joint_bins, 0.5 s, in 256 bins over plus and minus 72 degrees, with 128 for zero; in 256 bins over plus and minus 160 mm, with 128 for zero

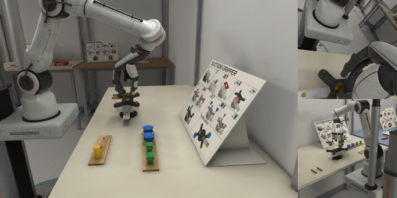R joints 10 21 92 -30 127 158, 486 -39 983, 0 0 -100, -82 57 0, 35, tips 21 38 176, 34 94 178, 8 95 177, -14 58 87, -30 56 79. Torso joints 455. Base. Camera 559 -977 1253, 3 95 -31, 100 -4 -2

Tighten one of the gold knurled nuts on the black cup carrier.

128 128 128 128 128 128 72 128 123 129 127 135 130 128 123 125 128 128 130 128 128 130 128 128 128 128
